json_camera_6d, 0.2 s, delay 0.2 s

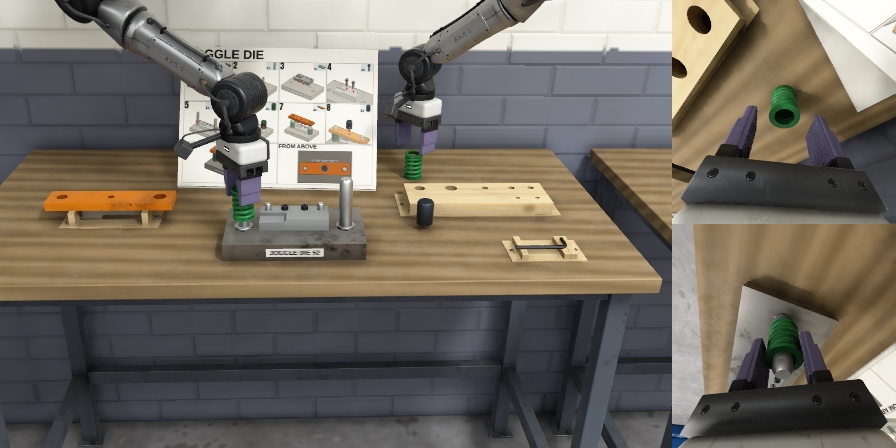R -165 -56 1317, -2 90 44, -56 -38 74, 39. L 171 -176 1617, -2 90 44, -64 -35 68, 62. Base. Camera 636, 2 -90 -44
{"right": {"position": [-0.165, -0.056, 1.317], "rotation": [-0.828, 0.232, -0.511, -0.560, -0.380, 0.736], "gripper": 0.039}, "left": {"position": [0.171, -0.176, 1.617], "rotation": [-0.768, 0.270, -0.581, -0.640, -0.352, 0.683], "gripper": 0.062}, "base": [0.000, 0.000, 0.000]}

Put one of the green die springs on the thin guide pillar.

{"right": {"position": [-0.164, -0.044, 1.324], "rotation": [-0.827, 0.234, -0.511, -0.562, -0.380, 0.735], "gripper": 0.029}, "left": {"position": [0.171, -0.176, 1.617], "rotation": [-0.768, 0.269, -0.581, -0.640, -0.352, 0.683], "gripper": 0.062}, "base": [0.000, 0.000, 0.000]}
